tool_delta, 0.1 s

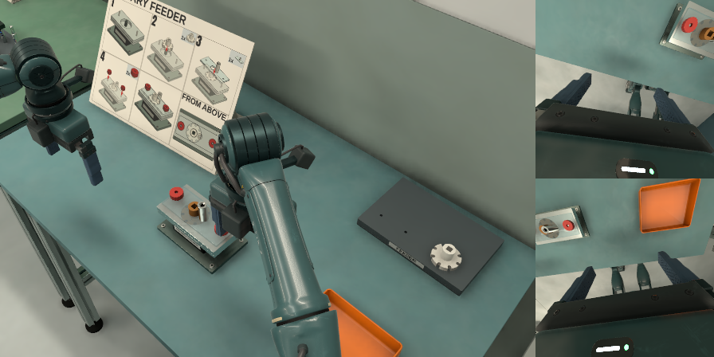R -18 636 448, 0 100 0, 79 0 -62, 110. L -341 679 659, 0 100 0, 79 0 -62, 110. Base. Camera 874, 0 74 67, 100 0 0

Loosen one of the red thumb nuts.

R500500500 L501500501500500500500 B557503564
